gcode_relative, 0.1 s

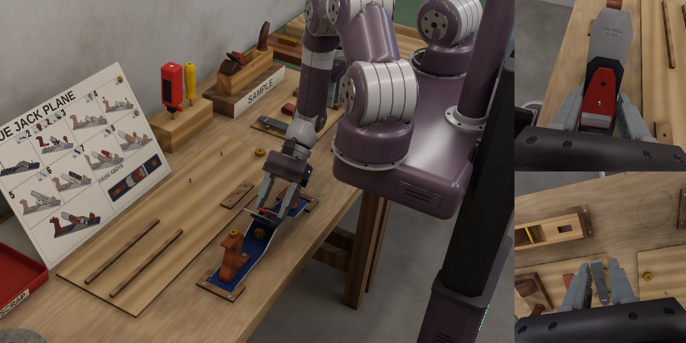R 319 -257 1016, 0 0 -100, 0 100 0, 28. L 281 107 920, -1 70 -71, 100 -1 -2, 49. Base. Camera -217 1101 1836, 38 -71 -59, -86 -51 5

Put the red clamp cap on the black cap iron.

T2 G91 G1 X0.0 Y1.2 Z-0.6 A0.0 B0.0 C0.0 S39.0
